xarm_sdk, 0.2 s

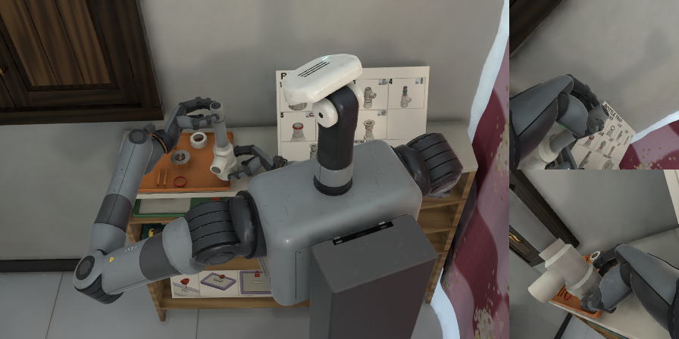R 548 73 61, 19 93 -30, 98 -19 1, 51, tips 16 12 124, 27 80 125, 6 79 125, -14 42 57. L 553 102 281, -18 -98 2, -98 18 1, 24, tips 17 -27 123, 25 -67 124, 6 -67 125, -14 -43 56. Base. Camera -551 308 1325, 63 -18 -75, -33 -94 -6
right.set_servo_cartesian([547.5, 72.5, 60.6, 178.6, -72.3, 80.1])
right.set_gripper_position(449)
right.move_thumb(16.5, 12.1, 123.8)
right.move_index(26.5, 79.9, 125.1)
right.move_middle(5.6, 78.7, 124.9)
right.move_ring(-13.5, 42.5, 56.8)
left.set_servo_cartesian([552.8, 102.1, 281.3, 13.3, -88.7, 66.4])
left.set_gripper_position(211)
left.move_thumb(16.7, -27.0, 123.2)
left.move_index(25.4, -67.2, 124.2)
left.move_middle(5.6, -67.4, 124.6)
left.move_ring(-13.6, -43.3, 56.1)
base.move(0.0, 0.0, 0.0)

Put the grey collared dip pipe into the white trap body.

right.set_servo_cartesian([547.7, 72.2, 60.7, 178.6, -72.4, 80.1])
right.set_gripper_position(316)
right.move_thumb(21.1, 50.0, 113.8)
right.move_index(25.5, 61.6, 122.3)
right.move_middle(4.6, 60.6, 119.9)
right.move_ring(-13.3, 41.7, 57.3)
left.set_servo_cartesian([552.5, 101.9, 276.6, 12.5, -88.7, 67.1])
left.set_gripper_position(80)
left.move_thumb(20.2, -54.6, 113.2)
left.move_index(24.4, -52.7, 119.5)
left.move_middle(5.6, -52.8, 118.6)
left.move_ring(-13.4, -43.4, 56.1)
